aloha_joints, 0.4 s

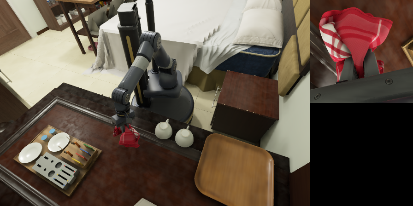R joints 109 40 62 1 63 -72, -132 -561 254, -7 -26 -96, -61 -75 24, 11. Torso joints 95. Base. Camera 136 -989 996, -13 64 -75, 99 11 -8
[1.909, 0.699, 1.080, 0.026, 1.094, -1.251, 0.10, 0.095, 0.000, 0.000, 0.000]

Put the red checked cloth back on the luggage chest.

[2.007, 0.901, 0.883, 0.039, 1.051, -1.311, 0.05, 0.095, 0.000, 0.000, 0.000]
